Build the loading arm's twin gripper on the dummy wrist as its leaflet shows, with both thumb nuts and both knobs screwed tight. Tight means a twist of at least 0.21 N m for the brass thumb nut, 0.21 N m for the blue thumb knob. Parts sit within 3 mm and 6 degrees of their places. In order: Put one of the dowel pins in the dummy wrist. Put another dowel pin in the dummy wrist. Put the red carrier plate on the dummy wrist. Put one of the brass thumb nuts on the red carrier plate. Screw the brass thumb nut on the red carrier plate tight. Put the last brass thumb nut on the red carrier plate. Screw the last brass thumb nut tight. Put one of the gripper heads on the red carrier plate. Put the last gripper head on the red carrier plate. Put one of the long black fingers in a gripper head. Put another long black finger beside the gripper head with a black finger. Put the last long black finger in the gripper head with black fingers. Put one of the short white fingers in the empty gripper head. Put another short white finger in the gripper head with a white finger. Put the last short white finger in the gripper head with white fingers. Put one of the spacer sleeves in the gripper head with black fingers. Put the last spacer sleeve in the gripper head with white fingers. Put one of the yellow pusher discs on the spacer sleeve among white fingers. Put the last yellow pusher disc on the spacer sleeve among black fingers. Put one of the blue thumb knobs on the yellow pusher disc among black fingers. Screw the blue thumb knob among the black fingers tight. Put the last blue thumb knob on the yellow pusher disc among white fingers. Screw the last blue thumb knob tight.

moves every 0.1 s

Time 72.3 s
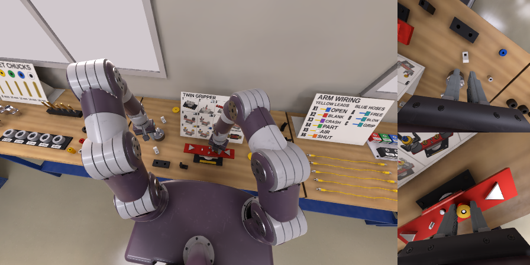C557 R525695344500600500585500447029e533573318 L433671352500600500403500478020e443553318 E508557

R501499498500554500500
R501499498500557500500
R501499499501558500500
R500499499501558500500
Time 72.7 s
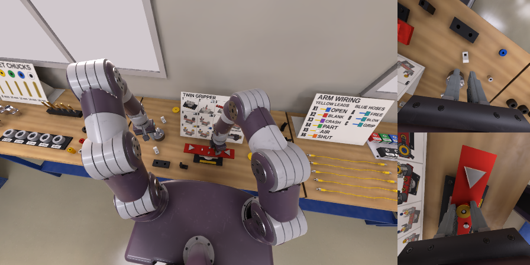C557 R525695344500600500518500402029e533573318 L433671352500600500403500478020e443553318 E508557

R500499499501559500500
R500499499501558501500
R501499499501557501500
R501499499500558500500
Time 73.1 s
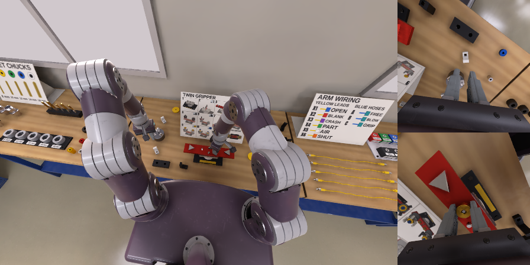C557 R525695344500600500436500423029e533573318 L433671352500600500403500478020e443553318 E508557

R501499499500558500500
R501499499500558500500
R501499499500559500500
R501499499501558500500e499499504 Le500500499
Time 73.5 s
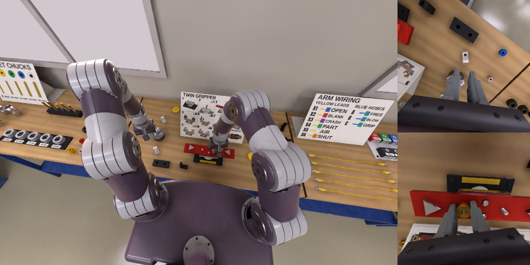C557 R525695344500600500400500500029e533573318 L433671352500600500403500478020e443553318 E508557

R501499499501557500500
R501499499500558500500
R502499499500558500500
R502499499500558500500
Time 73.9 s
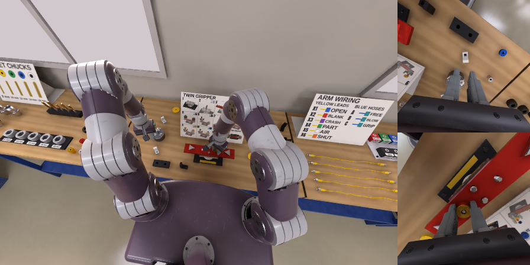C557 R525695344500600500435500576029e533573319 L434672352500600500403500478020e443554318 E508557

R502499499500558500500
R502499499500558500500
R502499499500556500500
R500499499500478500500
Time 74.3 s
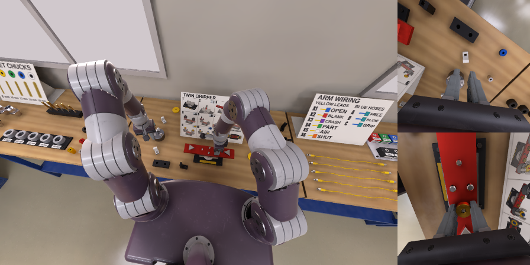C557 R525695344500600500514500599030e533573319 L433672352500600500403500478020e443554318 E508557

R499499499500455500500
hold
hold
hold
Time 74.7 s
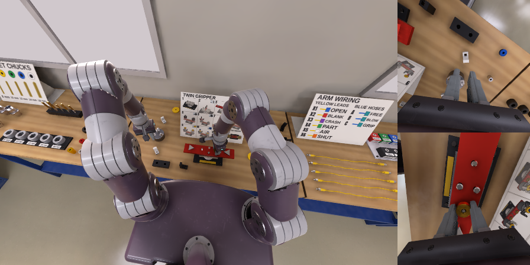C557 R525695344500600500475500597029e532573319 L433672352500600500403500478020e443554318 E508557

R500499498500507500500
R500499498500516500500
R500499498500523500500
R500499498500527500500
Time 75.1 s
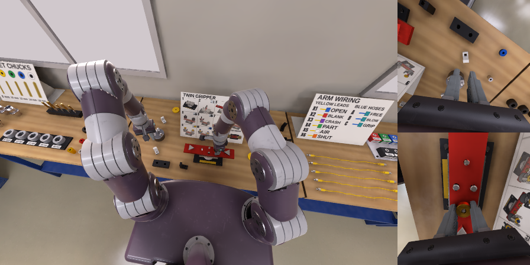C557 R525695344500600500494500600029e532573319 L433672352500600500403500478020e443554318 E508557

R500499498500528500500
R501499499500528500500
R501499498500529500500
R501499498500528501500
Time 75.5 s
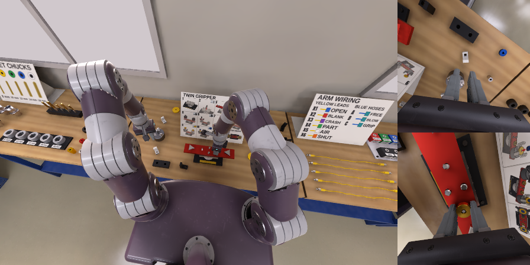C557 R525695344500600500534500594029e532573319 L433672352500600500403500478020e443554318 E508557

R501499498500525500500
R501500498500521500500
R500500498500512500500
R501499498500505500500
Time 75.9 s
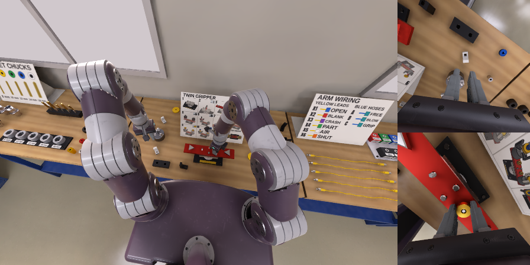C557 R525695344500600500559500581029e533573319 L433672352500600500403500478020e443554318 E508557

hold
hold
R501499498500501500514
R501499498500500500511
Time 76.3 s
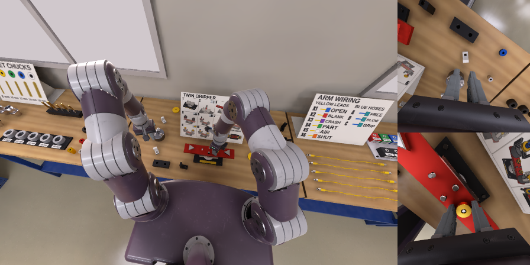C557 R525695344500600500560500580043e533573319 L433672352500600500403500478020e443554318 E508557

hold
hold
hold
hold
R501493499
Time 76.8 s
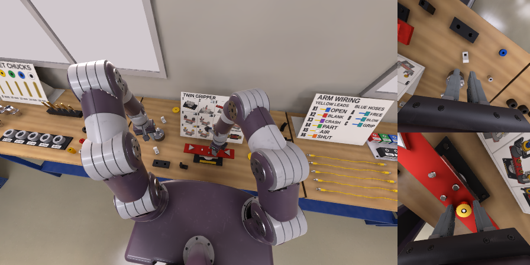C557 R525695344500600500560500580040e533573319 L433672352500600500403500478020e443554318 E508557

R501486499
R503480500500497500500
R507479502500492500506
R513485505500482500500
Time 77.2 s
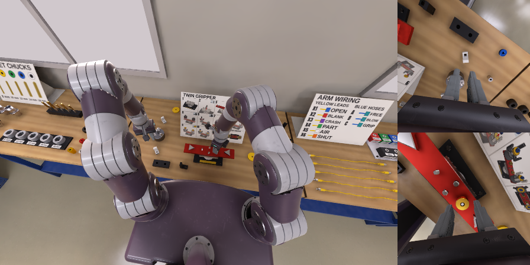C557 R527688345500600500555500583046e535567316 L433672352500600500403500478020e443554318 E508557

R520493507500472500500
R525498510500464500500
R529500511500458500500
R530500511500456500500
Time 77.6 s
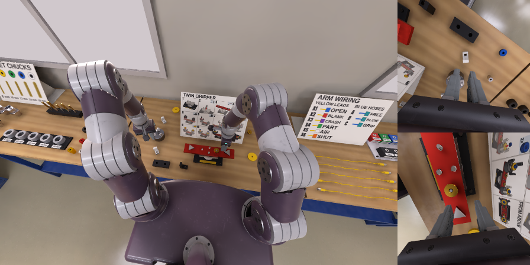C557 R536687349500600500508500600046e541567317 L433672352500600500403500478020e443554318 E508557

R531499511500455500500
R531499511500455500500
R531499511500455500500
R531499512501455499500
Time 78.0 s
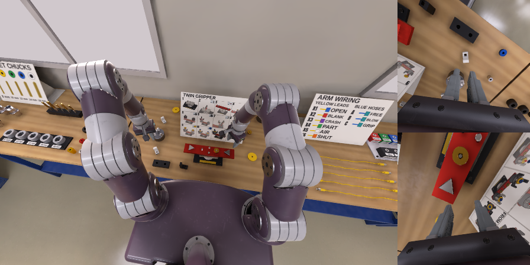C557 R549686354499600499444500583046e550569320 L433672352500600500403500478020e443554318 E508557

R530500512501455499500
R530500512500456500500
R530501511500456500500
R530503511501456499500
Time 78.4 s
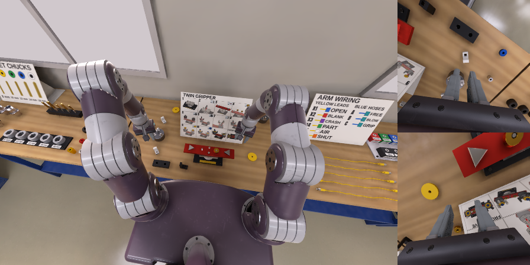C557 R562687360499600499405499531046e558571322 L433672352500600500403500478020e443554318 E508557

R531506511501455499500
R531509512501455500500
R530513512501456500500
R530515512501456499500
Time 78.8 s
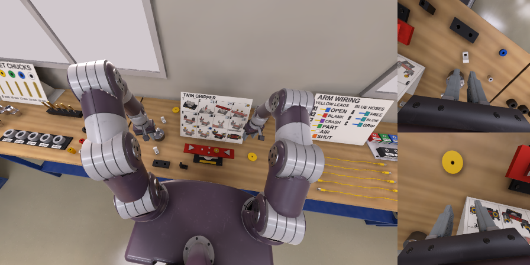C557 R575691365499600500406499465046e567578324 L433672352500600500403500478020e443554318 E508557

R530516511501456499500
R530516511501456499500
R528516512501457499500
R524515514501459499500
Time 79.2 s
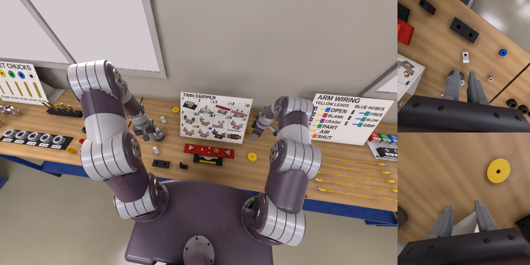C557 R588698371499600499448499415046e574589327 L433671352500600500403500478020e443554318 E508557

R518514518501465500500
R506513522501475500500
R496512526501484499500
R488510526
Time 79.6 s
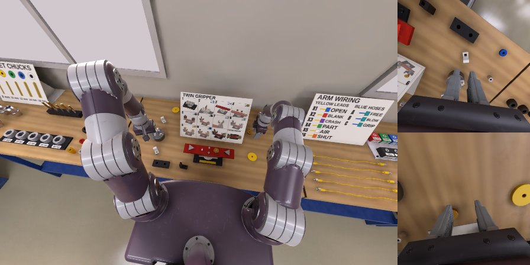C557 R592704380499600499485499401046e575602330 L433671352500600500403500478020e442554318 E508557

R484508525501498499500
R487505519
R491503511
R495501504
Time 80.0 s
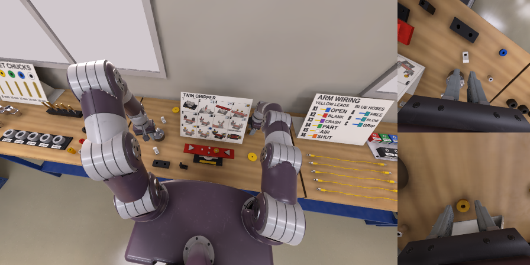C557 R587707388500600499487499401046e572611332 L433672351500600500403500478020e443554318 E508557

R498499501
hold
hold
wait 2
R499499499
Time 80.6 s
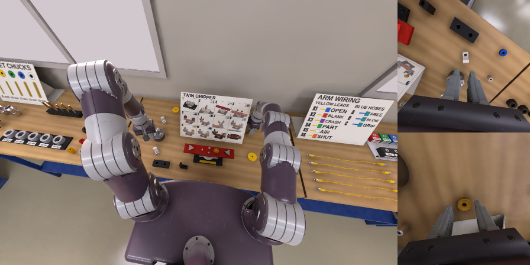C557 R587707389500600500487500401046e571611333 L433672351500600500403500478020e443554318 E508557

hold
R499499499
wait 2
R500502498
R501505498
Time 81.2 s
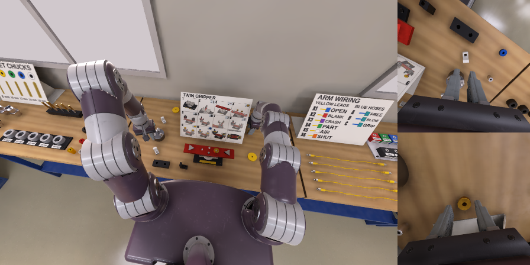C557 R586708389500600500487500401046e571612333 L433672351500600500403500478020e443554318 E508557

R501509498
R500512498
R500511498
R501507499
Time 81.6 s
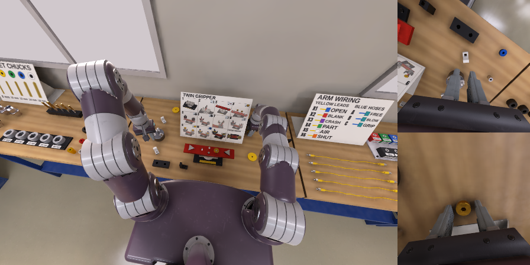C557 R587712388500600500487500401046e571617332 L433672351500600500403500478020e443554318 E508557

hold
hold
hold
hold
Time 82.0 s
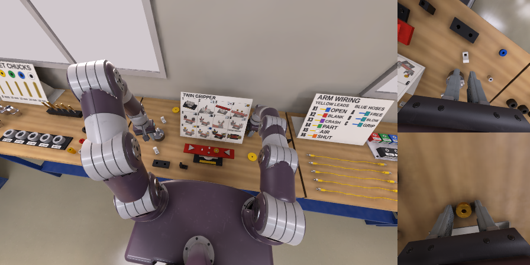C557 R587713388500600500487500401046e571618332 L433672351500600500403500478020e443554318 E508557

R499499499500500500460
R499499499500500500460
R500499499500500500469
hold
hold
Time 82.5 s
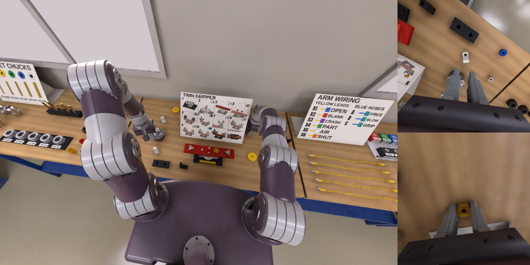C557 R587714388500600500487500401029e571618332 L433672351500600500403500478020e443554318 E508557

hold
R500494498
R500490498
R502489495
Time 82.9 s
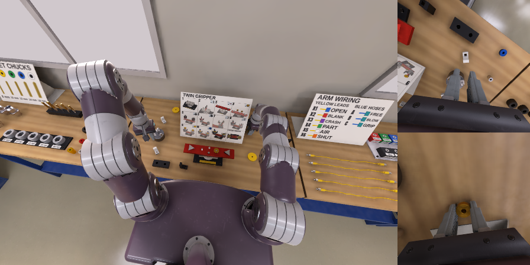C557 R587711388500600500487500401029e571615332 L433672351500600500403500478020e443554318 E508557

R505490490
R510492483
R513495476
R509492472500497500500
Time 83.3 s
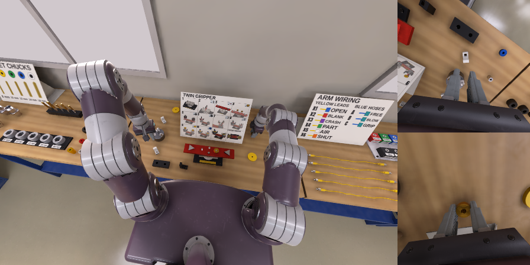C557 R591709380500600500487500401029e574607331 L433672351500600500403500478020e443554318 E508557

R498485470500493500500
R479471471499487500500
R460459474499481500500
R446451477499476500500
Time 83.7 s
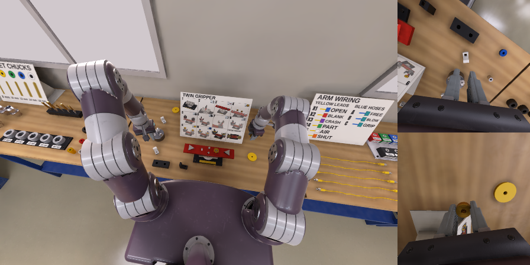C557 R580696369501600501509501400029e570587327 L433671351500600500403500477020e442554318 E508557

R440450479498475501500
R437457480498474501500
R436468481499474501500
R436482481499474501500
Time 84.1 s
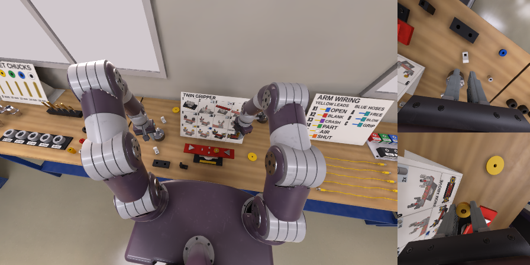C557 R553680361501600501546500411029e554568319 L433672352500600500403500477020e443554318 E508557

R436492481499474501500
R437497482499474501500
R436499482500474501500
R435504481500473501500
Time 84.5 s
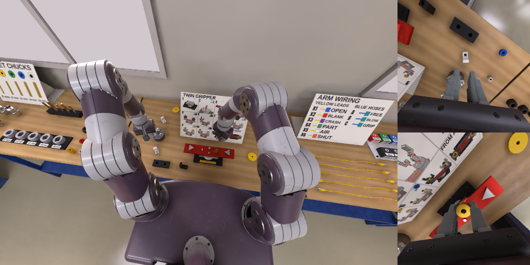C557 R526679353501600500576500435029e538564315 L433672352500600500403500477020e443554318 E508557

R437509481500474501500
R447517484500479501500
R459522488500484501500
R475520493500490502500
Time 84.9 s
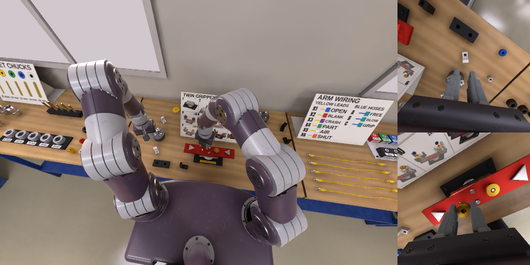C557 R506687348501600500591499459029e524570314 L434672352500600500403500477020e443554318 E508557

R489514497500495502500
R497506498500498501500
hold
R500499499
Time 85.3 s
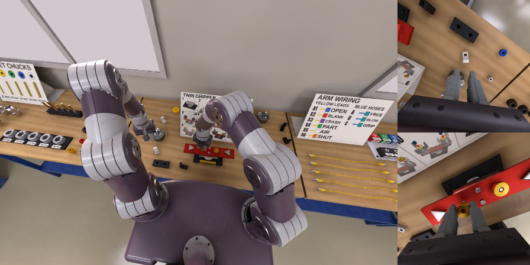C557 R504689347500600500592500461029e521573314 L433672352500600500403500478020e443554318 E508557

hold
hold
R500501499
R500503498
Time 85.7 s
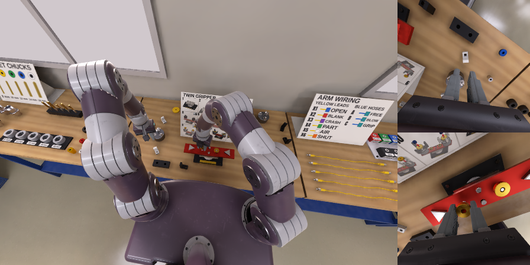C557 R504690347500600500592500461029e521573315 L433672352500600500403500478020e443554318 E508557

R500504498
R501503499
R501503499
R501503499
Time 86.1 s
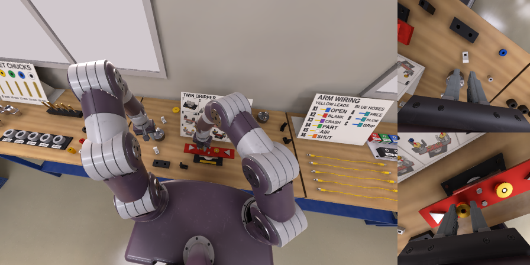C557 R504692347500600500592500461029e521574315 L433672352500600500403500478020e443554318 E508557

R501503499
R500504499
R500504499
R500502499
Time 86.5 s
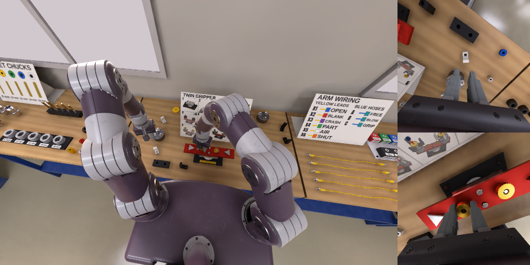C557 R504694347500600500592500461029e520576316 L433672352500600500403500478020e443554318 E508557

R500502499
R500501499
R500501499
hold
hold
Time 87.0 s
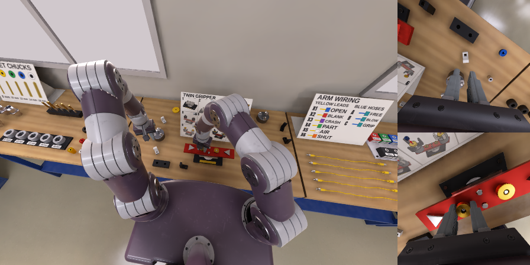C557 R504694347500600500592500461029e520576316 L433672352500600500403500478020e443554318 E508557

R499500499500516500500
R499499499500533500500
R499499499500545501500
R499499499500551500500
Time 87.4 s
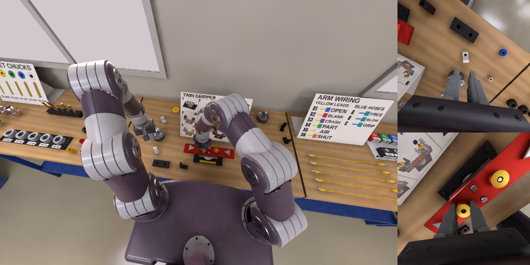C557 R504694347500600500569500427029e520576316 L433672352500600500403500478020e443554318 E508557

R499499499500555500500
R500499499500555501500
R500499499500555501500
R500499499500555500500
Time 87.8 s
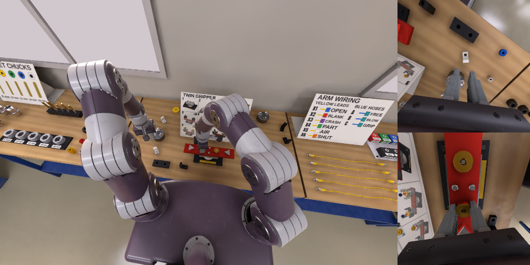C557 R504694347500600500494500400029e520576316 L433672352500600500403500478020e443554318 E508557

R500499499500555500500
R500499499500555500500
R500499499500556500500
R500499498500555500500
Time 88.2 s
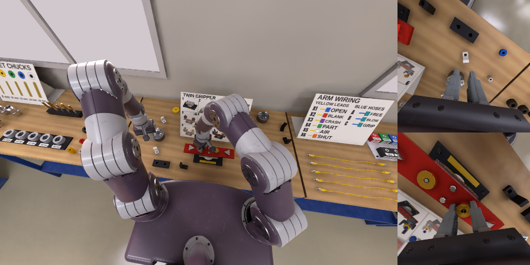C557 R504694347500600500422500437029e520577316 L433672352500600500403500478020e443554318 E508557

R500499498500555500500
R499499498500555500500
R499499498500555500500
R499499498500554501500
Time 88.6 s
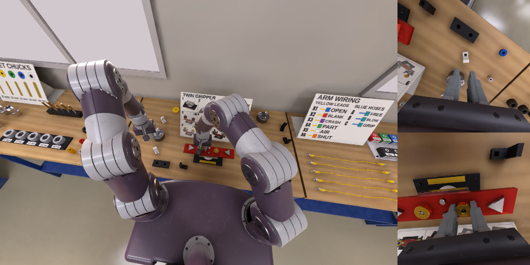C557 R504694347500600500401500514029e520577316 L433672352500600500403500478020e443554318 E508557

R499499498500555501500
R499499498500555500500
R499499498500554501500e499498503 Le500501500
R499499498500556501500
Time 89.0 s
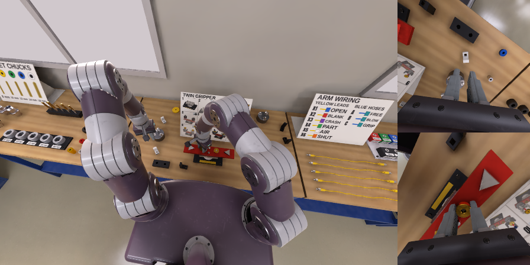C557 R504695347500600500443500582029e520576316 L433672352500600500403500478020e443554318 E508557

R499499498500555500500
R499499499500555501500
R498499499500555501500
R498499499500554500500
